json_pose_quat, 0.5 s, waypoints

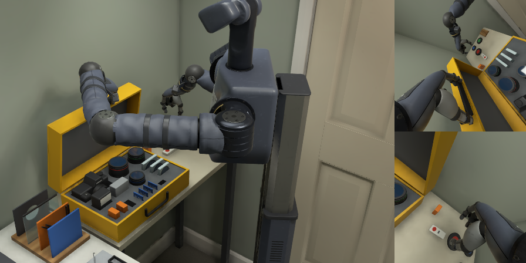R 273 -469 194, -5 -1 -100, 84 -55 -3, 35, tips 15 12 124, 15 81 125, 7 44 74, -10 41 66, -21 39 59. L 501 -203 368, 36 -25 -90, 56 83 0, 85, tips 14 4 125, 25 -96 127, 5 -95 126, -10 -43 56, -22 -42 51. Base. Camera 153 1429 1290, 1 -85 -53, -100 -3 3
{"right": {"position": [0.273, -0.469, 0.194], "rotation": [0.007, -0.879, -0.476, 0.023], "gripper": 0.035, "thumb": [0.015, 0.012, 0.124], "index": [0.015, 0.081, 0.125], "middle": [0.007, 0.044, 0.074], "ring": [-0.010, 0.041, 0.066], "little": [-0.021, 0.039, 0.059]}, "left": {"position": [0.501, -0.203, 0.368], "rotation": [0.214, 0.286, 0.932, -0.067], "gripper": 0.085, "thumb": [0.014, 0.004, 0.125], "index": [0.025, -0.096, 0.127], "middle": [0.005, -0.095, 0.126], "ring": [-0.010, -0.043, 0.056], "little": [-0.022, -0.042, 0.051]}, "base": [0.000, 0.000, 0.000]}

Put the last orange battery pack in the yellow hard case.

{"right": {"position": [0.273, -0.470, 0.193], "rotation": [0.008, -0.879, -0.476, 0.022], "ring": [-0.010, 0.041, 0.065]}, "left": {"position": [0.549, -0.241, 0.370], "rotation": [0.173, 0.285, 0.941, -0.054], "gripper": 0.070, "thumb": [0.016, -0.009, 0.127], "index": [0.023, -0.095, 0.127], "middle": [0.007, -0.094, 0.126], "little": [-0.021, -0.041, 0.052]}}
